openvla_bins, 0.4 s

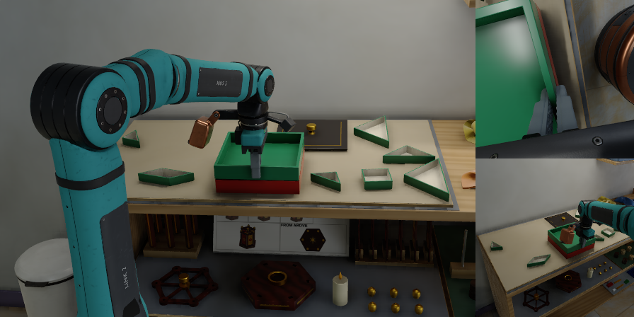R 45 32 1509, 6 90 44, -16 44 -88, 7. Camera 1556, -6 -90 -43

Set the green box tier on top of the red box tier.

128 129 129 128 128 128 0
